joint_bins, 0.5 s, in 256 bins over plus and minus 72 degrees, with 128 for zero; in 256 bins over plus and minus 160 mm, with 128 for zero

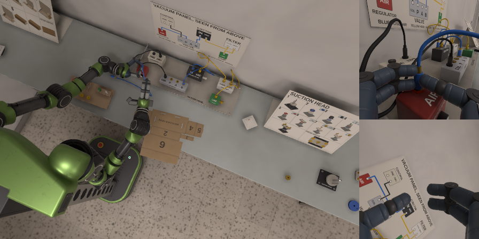R joints 20 -17 134 51 -51 -35, 532 -249 324, 84 16 52, -46 -29 84, 22, tips 0 -20 129, 12 19 130, -12 19 130. L joints -13 32 39 93 -80 -24, 687 -120 72, 61 -79 4, -79 -61 -7, 3, tips 0 9 126, 12 -11 130, -12 -12 130. Torso joints 639. Base. Camera 168 -568 1438, 21 8 -97, 39 -92 0

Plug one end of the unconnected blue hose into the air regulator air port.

128 128 128 128 128 128 45 128 128 128 128 128 128 128 128 128 128 127 132 127 128 131 14 128 144 138 128 114 134 128 114 135 128 128 128 128
